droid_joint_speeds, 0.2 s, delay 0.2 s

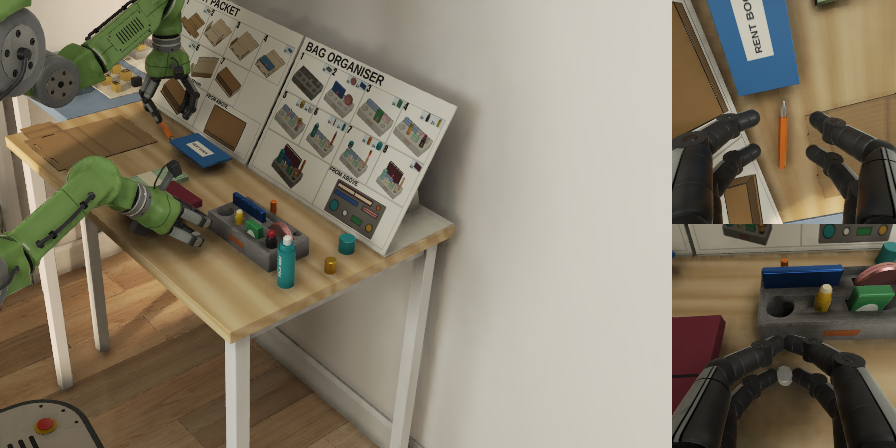R joints -36 -48 39 104 136 60 -69, 429 -56 33, 77 11 -63, 14 -99 -1, 0, tips 18 -5 146, 18 7 146, -18 14 146, -18 -13 147. L joints 17 20 27 66 119 149 93, 558 342 71, 0 -1 -100, -99 15 0, 45, tips 18 30 146, 18 -30 146, -18 -31 147, -18 30 147. Torso joints 637. Base. Camera -134 -1261 878, 50 69 -53, 83 -56 6

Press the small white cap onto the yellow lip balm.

[-0.02, -0.12, 0.22, 0.20, -0.02, 0.34, -0.25, 1.00, 0.000, 0.000, 0.000, 0.000, 0.000, 0.000, 0.000, 0.000, 0.000, 0.000, 0.000, 0.000, 0.00, 0.00, 0.00, 0.00, 0.00, 0.00, 0.00, 0.65, 0.000, 0.000, 0.000, 0.000, 0.000, 0.000, 0.000, 0.000, 0.000, 0.000, 0.000, 0.000, 0.000, 0.000, 0.000, 0.00]
